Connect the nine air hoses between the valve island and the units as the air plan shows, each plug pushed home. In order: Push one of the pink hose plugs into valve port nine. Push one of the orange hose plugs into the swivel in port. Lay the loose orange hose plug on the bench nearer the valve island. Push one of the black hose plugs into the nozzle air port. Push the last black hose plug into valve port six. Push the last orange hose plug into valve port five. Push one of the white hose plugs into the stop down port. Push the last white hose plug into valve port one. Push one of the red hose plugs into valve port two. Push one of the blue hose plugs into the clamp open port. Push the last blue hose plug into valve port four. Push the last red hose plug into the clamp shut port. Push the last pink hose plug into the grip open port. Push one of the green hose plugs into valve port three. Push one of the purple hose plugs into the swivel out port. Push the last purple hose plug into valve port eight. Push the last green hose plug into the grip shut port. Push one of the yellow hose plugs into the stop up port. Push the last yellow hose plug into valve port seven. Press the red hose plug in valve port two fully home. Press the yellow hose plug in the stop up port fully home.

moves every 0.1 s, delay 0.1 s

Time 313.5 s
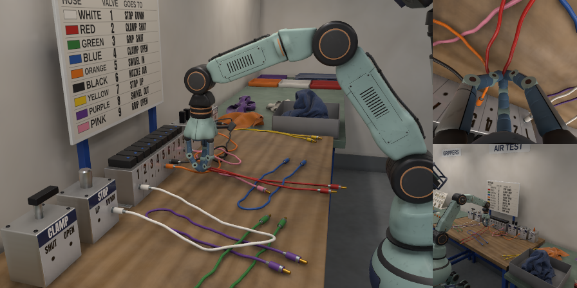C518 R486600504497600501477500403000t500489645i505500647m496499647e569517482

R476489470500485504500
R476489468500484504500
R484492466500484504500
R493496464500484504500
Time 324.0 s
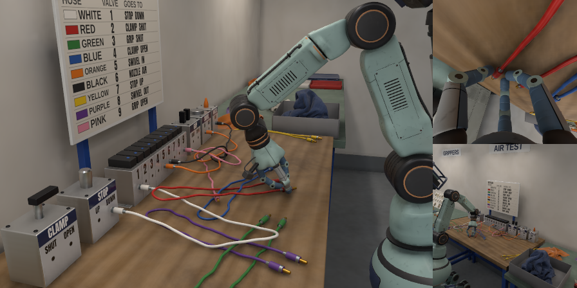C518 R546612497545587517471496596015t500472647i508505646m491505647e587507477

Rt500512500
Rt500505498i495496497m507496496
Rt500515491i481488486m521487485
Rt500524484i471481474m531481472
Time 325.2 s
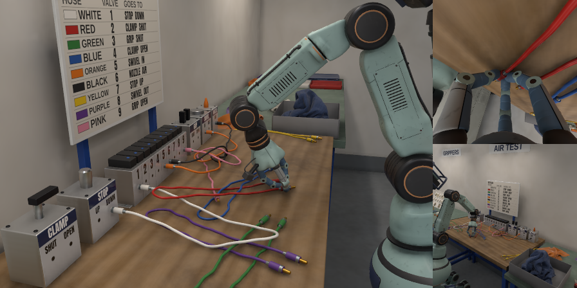C518 R546613497546587517471497596005t500483644i505505645m495504645e586507477

hold
hold
R501497501
R499489501500496500500
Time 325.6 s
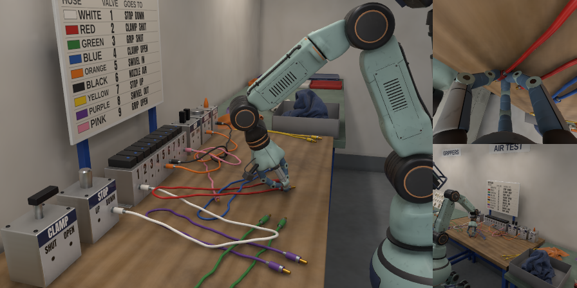C518 R546613497546587517471497596005t500483644i505506645m495504645e587507477

R487480498500483500500t500523487i471481473m530481471
R473477494499471500500t500518491i477484480m524484479
R466480492499464500500t500517491i477484481m524485480
R464485492500461500500t500519490i476483479m525484478
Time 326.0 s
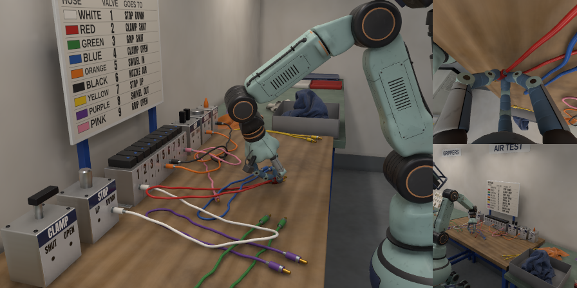C518 R536604496536588531438498578005t500482645i505505645m495504645e589506475

R464488492500461500500t500522488i473482475m528482474
R463490491499461500500t500525485i470480470m531481469
R463492491499460500500t500526484i469480469m532480467
R464493491500460500500
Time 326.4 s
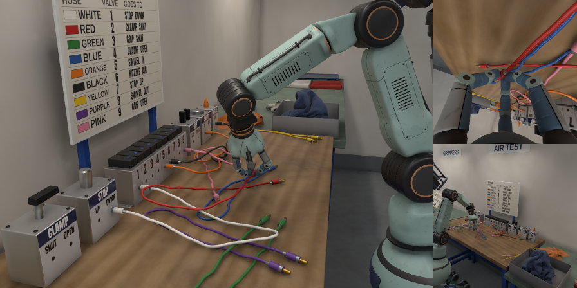C518 R520599493513588546404499529005t500483644i505505645m495504645e588506473

R465494492500461500500
R464495493499461501500
R463496493499460501500
R463497493500460500500
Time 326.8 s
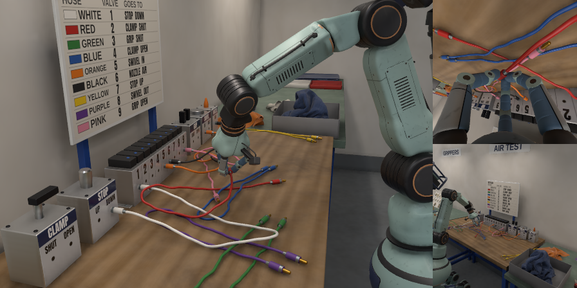C518 R503597489485588545404499471005t500483644i505505645m495504645e590505473

R463499494500462500500
R463500495499463500500
R465501497499465501500
R467502497500468501500
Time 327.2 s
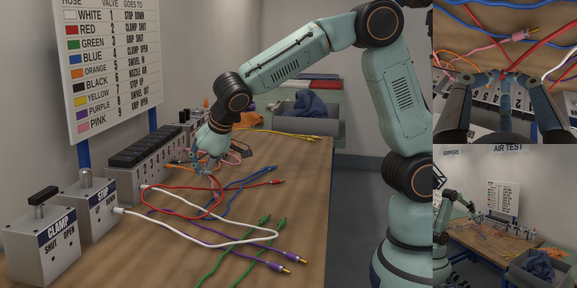C518 R487597486465588531434500425005t500483644i505505645m495504645e587506474

R467504498500472501500
R467506499500475501500
R468510500500479501500
R470513501500484500500
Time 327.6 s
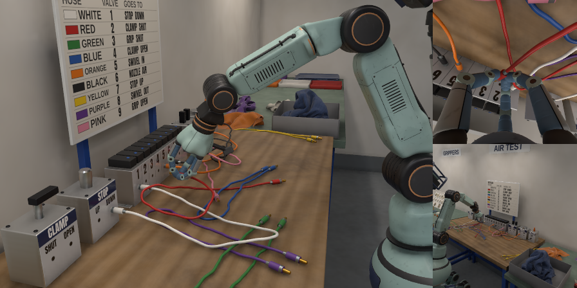C518 R472599485456588516467500406005t500483644i505505645m495504645e579510475

R477513501499491500500
R487511501t500524486i471481472m530481471
R495506501500499501500t500521488i474482476m527483475
Rt500518491i477484481m524485480
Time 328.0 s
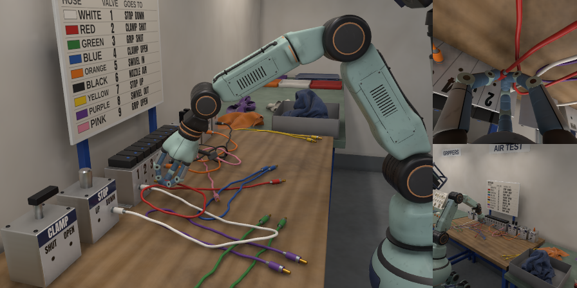C518 R465604485455588511475500403005t500483644i505505645m495504645e573513475

hold
R500500500
hold
hold
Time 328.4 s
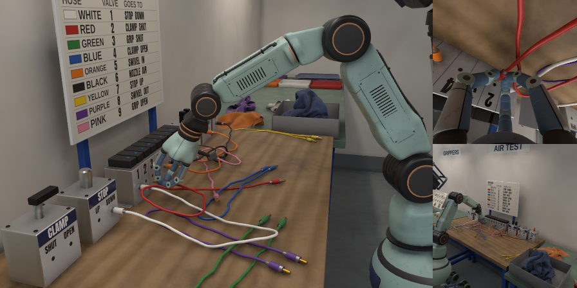C518 R465604485454588511475500403005t500482645i505505645m495504645e573513475

hold
hold
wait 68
R495499498
R491498497500500501500
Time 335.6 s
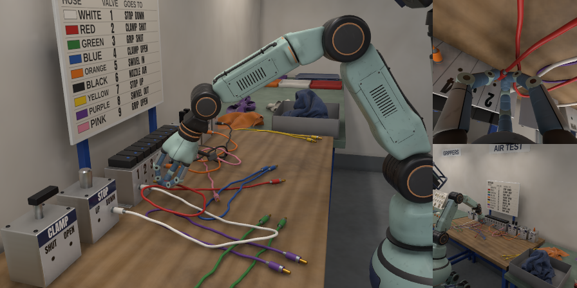C518 R464604485454588511475500403005t500482645i505505645m495504645e572514475

R490498498
R492499500
R493500500
R495501500
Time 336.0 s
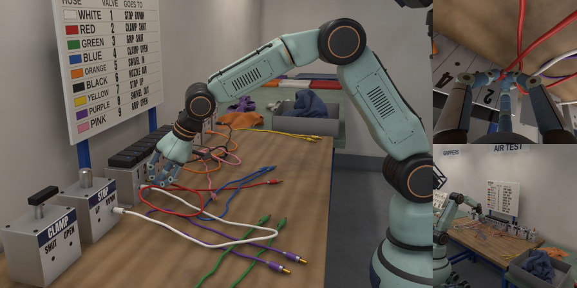C518 R461603484454588511475499403005t500482645i505505645m495504645e570515475

R496501500
R497501500
R496502500
R495502500t500522488i473483477m527483476
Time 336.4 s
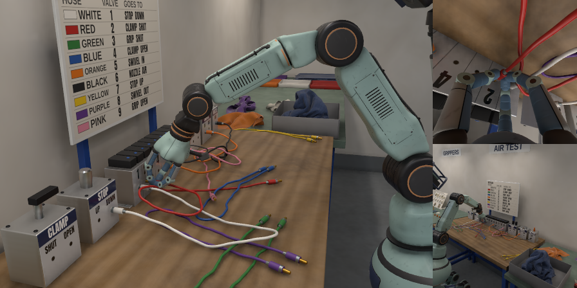C518 R460604484454588511475499403005t500482645i506505645m495504645e569516475

R495501501t500524486i471481473m530482472
R495500501t500527483i468480468m532481467
hold
hold
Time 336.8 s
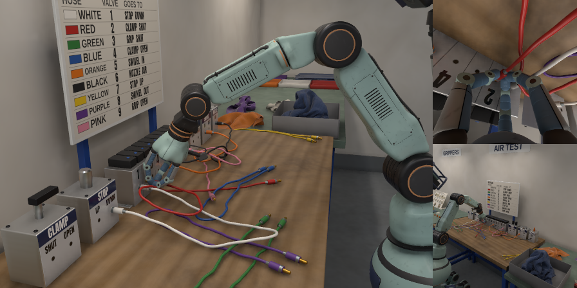C518 R459604485454588511475499403004t500482644i505505645m496504645e568517475

Rt500526484
hold
hold
R495501501
R494501501
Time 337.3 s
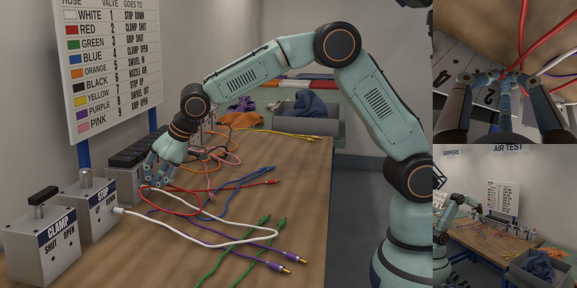C518 R459604485454588511475499403004t500483644i505505645m496504645e568517475

hold
hold
hold
R493501501
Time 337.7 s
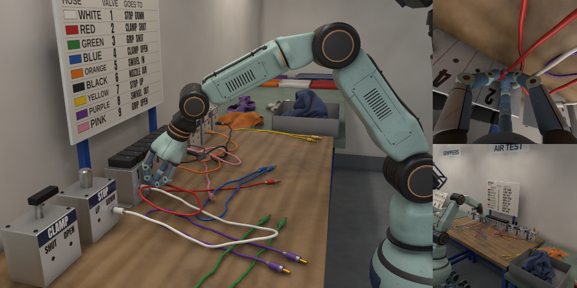C518 R458604485454588511475499403004t500483644i505505645m496504645e567517475

R490500503
R487500504500500501500
R486501504m531480468
R487502503
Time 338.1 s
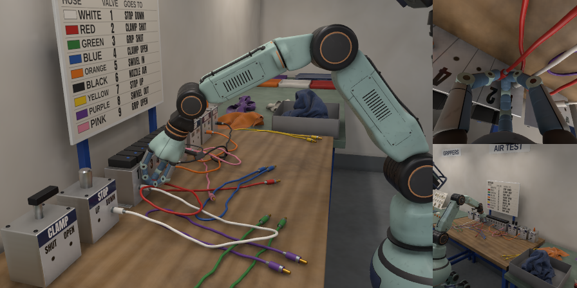C518 R456603486454588512475499403004t500483644i507505645m498504645e565518476

R487502503
hold
hold
R492502502
R494502501
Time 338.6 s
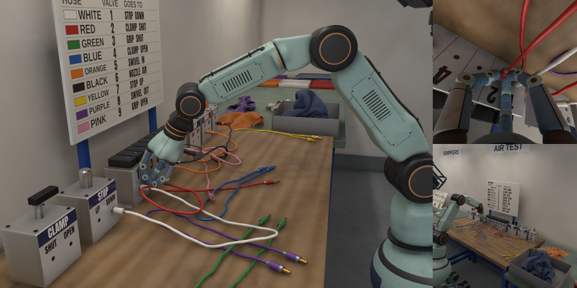C518 R456603486454588512475500403004t500483644i508505646m499504644e565518476

R495502501
hold
R494502501
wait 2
R496502500
R498502500
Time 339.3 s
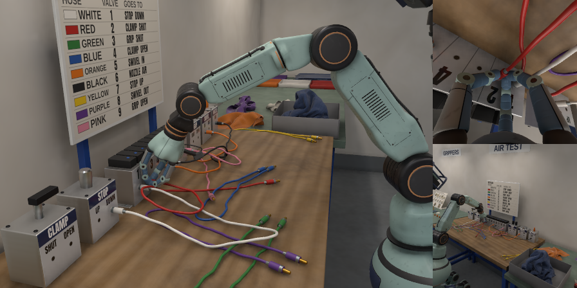C518 R456603486454588512475499403004t500483644i508505646m498504645e566518476

R498502500
hold
hold
Rt500493499i501500500m495503502
Rt500487498i503501501m492505503
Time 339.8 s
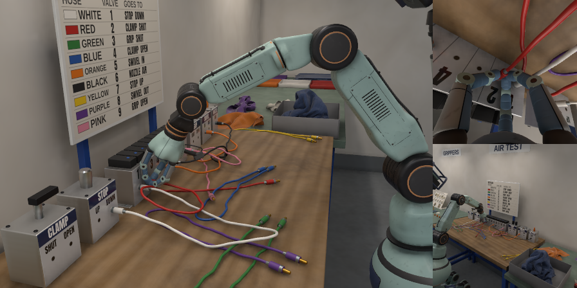C518 R456603486453588512475499403005t500482644i508505646m498504645e566518476

R498502500t500488497m489507504
Rt500484499m488509505
Rt500495501m486510505
Rt500500503m486509506
